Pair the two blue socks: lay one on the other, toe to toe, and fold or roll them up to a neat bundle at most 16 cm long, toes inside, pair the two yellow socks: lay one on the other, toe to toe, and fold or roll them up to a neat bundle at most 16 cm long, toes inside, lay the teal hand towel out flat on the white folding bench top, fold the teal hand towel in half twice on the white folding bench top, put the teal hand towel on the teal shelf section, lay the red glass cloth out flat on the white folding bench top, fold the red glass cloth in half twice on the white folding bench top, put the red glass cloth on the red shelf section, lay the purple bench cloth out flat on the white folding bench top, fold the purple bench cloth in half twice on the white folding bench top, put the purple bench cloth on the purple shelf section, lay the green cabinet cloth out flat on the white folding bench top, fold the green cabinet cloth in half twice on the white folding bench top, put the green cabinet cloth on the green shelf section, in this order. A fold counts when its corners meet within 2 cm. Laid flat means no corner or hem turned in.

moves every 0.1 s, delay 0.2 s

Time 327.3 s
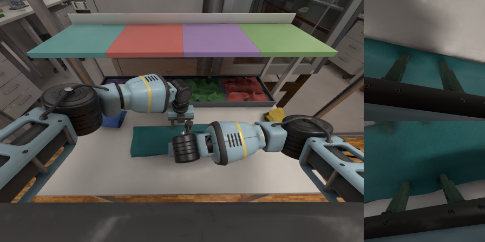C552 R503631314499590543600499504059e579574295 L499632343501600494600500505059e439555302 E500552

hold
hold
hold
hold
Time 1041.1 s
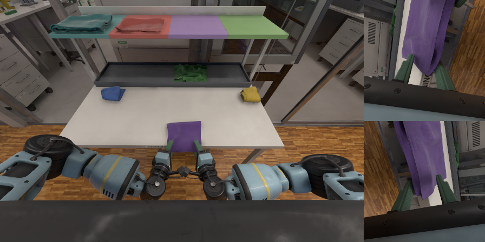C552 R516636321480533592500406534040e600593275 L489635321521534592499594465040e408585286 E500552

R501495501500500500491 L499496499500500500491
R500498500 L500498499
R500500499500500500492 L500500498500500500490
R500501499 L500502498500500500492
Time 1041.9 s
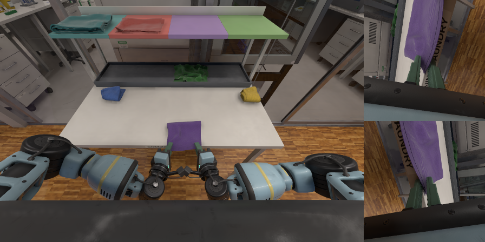C552 R517634320480534592500406535008e601592275 L488634320521534592499594465008e407584286 E500552

R500502499500500500492 L500504499
R500502499 L500504498
R500504498 L499504498
L499503499499500500490
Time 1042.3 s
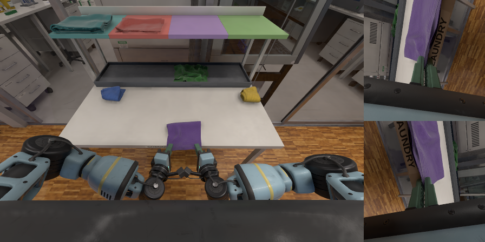C552 R517634320480533592500406534003e601592275 L489634320521533592499594466005e407585286 E500552

hold
hold
R500502499499500499500 L500503499
R500496500e504506485 L500497500e491509485
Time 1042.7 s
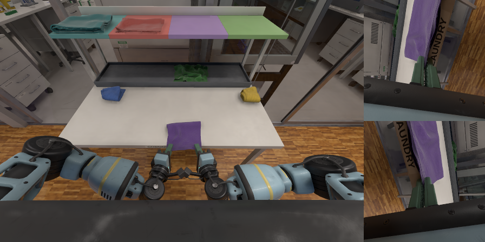C552 R517634320480532592501406533004e601593275 L488634320521532592500595467004e407585285 E500552

R500486501500500500500e507509467 L500487501499500500500e484513467
R500476501e506503458 L499476502501500500500e483509457
R501470502502500500500e503497459 L499469502e488503456
R501471501e500493464 L499471501e493499459
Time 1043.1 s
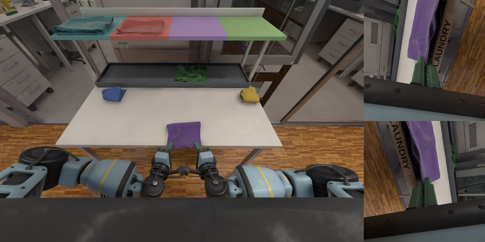C552 R516634322480532592500406533003e603599270 L489634322521533592500594467004e404592281 E500552

R501477500e497490469 L499477500501500500500e498495465
R500479500e495489471 L500479500e501492468
R500482499e493491469 L500483499e503494465
R500489497499500500500e491493467 L500489497499500500500e506497462
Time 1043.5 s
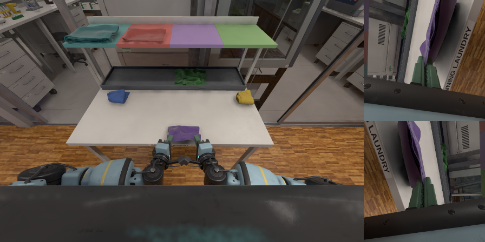C552 R517633332480531593500405532003e603607264 L488633332521531593499595468004e401603273 E500552

R500499495498500500500e489499467 L500499495497500500500e508502462
R500506496497500500500e492505476 L500506496e506507473
R500507497 Le502507488
hold
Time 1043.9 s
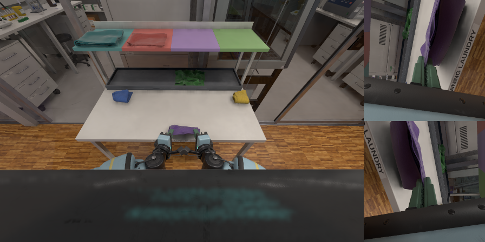C552 R517638342480533592500406533003e599613262 L488638342521534592500594466004e403610270 E500551

hold
R500497501
hold
hold
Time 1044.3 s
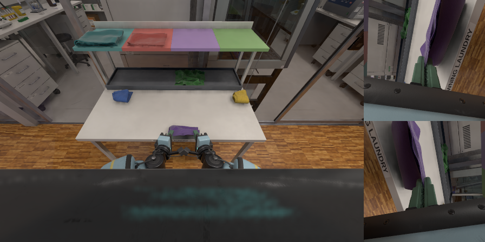C552 R517639341480534592500406535003e598614258 L488638341521534592499594466004e404611266 E500552

R500494503499500500500 L500494502499500500500
R500487506498500500500 L500488505497500500500
R500478510496500500500 L500480510495500500500
R500473513494500500500 L500473513494500500500
R500466517493500500500 L500466517493500500500
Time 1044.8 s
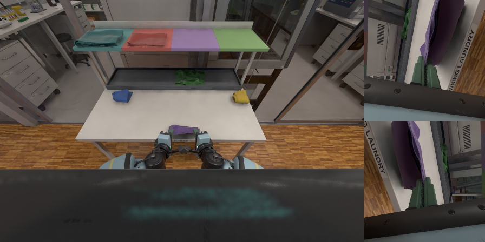C552 R517636343480535591500407536003e598613260 L488636342521535591499593464004e403610267 E500552

R501464518493500500500 L500464518492501500500
R501463518493500500500 L500463518493501500500
R500465517494500500500 L500465517495500500500
R500465517496500500500 L500466517496499500500
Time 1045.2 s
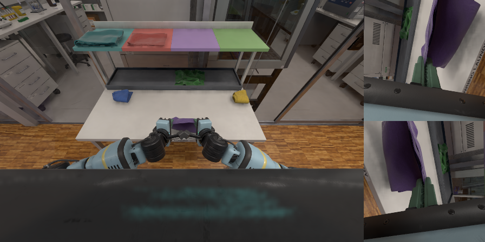C552 R517622349480544588500411545003e598608270 L489623349521545587499589454004e403604276 E500552

R500466517497500500500 L500467517497500500500e504480522
R500467518497500500500 L500467518497500500500
R500467518497501500500 L500467519497500500500
R500466518498501500500 L500467519
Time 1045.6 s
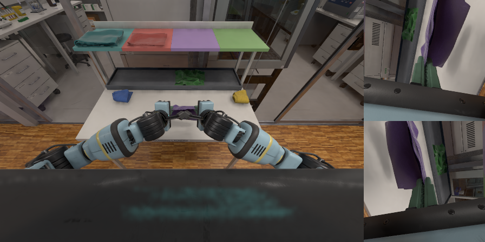C552 R517607356480550584500414551003e596601280 L489608356521550584499586449004e405597285 E500552

R500466518498500500500e495478522 L500467519498500500500
R501466519 L500466520
R501467518499500500500 L501467519498500500500
R501468518499500500500 L501468519
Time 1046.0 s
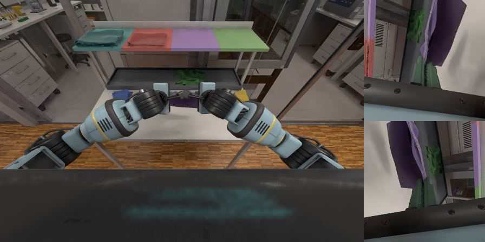C552 R517593364480553583500416554003e593593289 L489594364521553582499584446004e407588293 E500552

R501468518 L500467519
R501467519 L501467518
R500467519 L501467518501500500500
R501467518502500500500 L501467518502500500500
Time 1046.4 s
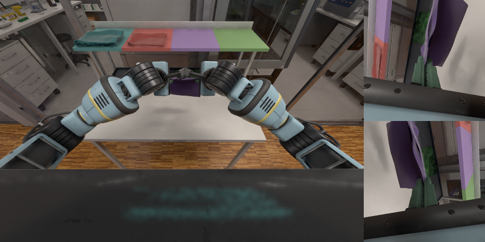C552 R517579372480554582500417555003e591584297 L489580373521555581499583444004e411580300 E500552

R501467517 L501467518502500500500
R501467517503500500500 L501467517503500500500
R501467518504500500500 L500467517504500500500
R500469518504500500500 L500469518504500500500
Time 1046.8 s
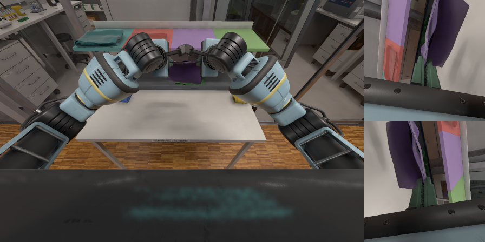C552 R518565380480553583500416554003e587575302 L490566380521553582499584445004e415571305 E500552

R500470519504500500500 L501470519504500500500
R501473519504500500500 L501473519504500500500
R501475520504500500500 L500475520504500500500
R500477521504500500500 L500477521504500500500
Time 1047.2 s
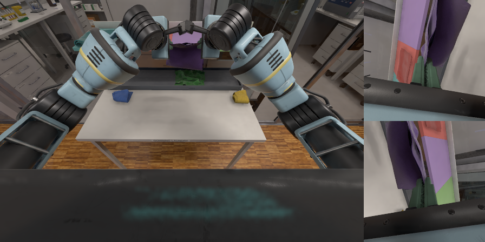C552 R518552388480548585500413549003e584567306 L490552388521549585499587450004e419563308 E500552

R500478522504500500500 L500478523504500500500
R500479524505500500500 L501479524505500500500
R501480524506500500500 L501481524506500500500
R501485523505500500500 L501486523505500499500
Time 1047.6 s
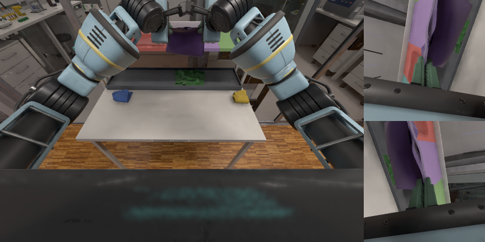C552 R518542397480543588500410544003e580560309 L490542398521544587499589455004e423557310 E500552

R501489521505500500500 L501490521505500500500
R500494519504500500500 L501493519504500500500
R500497517504500500500 L501497517504500500500
R501498516504500500500 L500498516
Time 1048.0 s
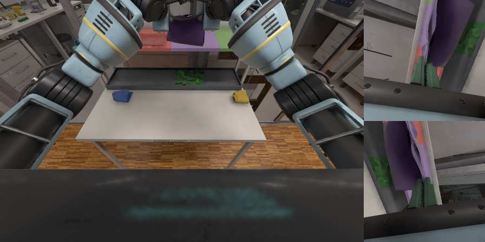C552 R519535407480537591500407538003e576555310 L491536408522538590499592462004e428552312 E500552

R501500516503500500500 L501499515503500500500
R500499512 L501498512
R500499508501500500500 L500500508502500500500
hold
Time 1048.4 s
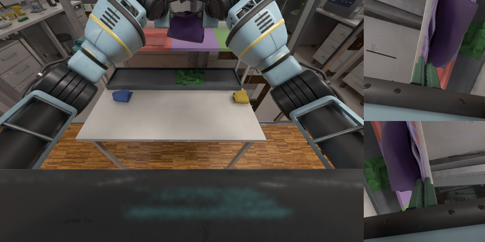C552 R519534415480532592500406533003e572553311 L491535415522534592499594466004e432550312 E500552

hold
L500500500
hold
hold
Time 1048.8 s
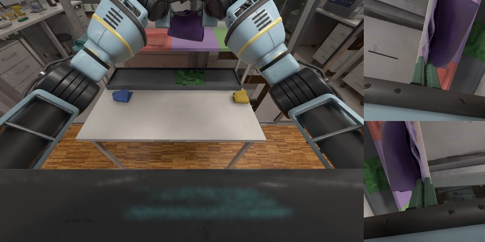C552 R519534417480532593500405532003e571552311 L491535417522532592499595467004e434549312 E500552

hold
hold
hold
hold
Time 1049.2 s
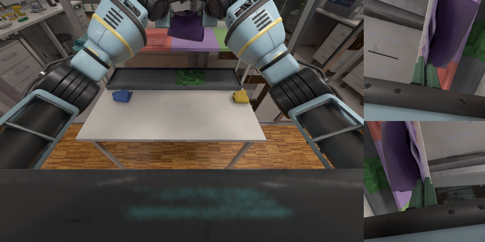C552 R519534417480532593500405532003e571552311 L491535417522532592499595467004e434549312 E500552

hold
hold
hold
hold
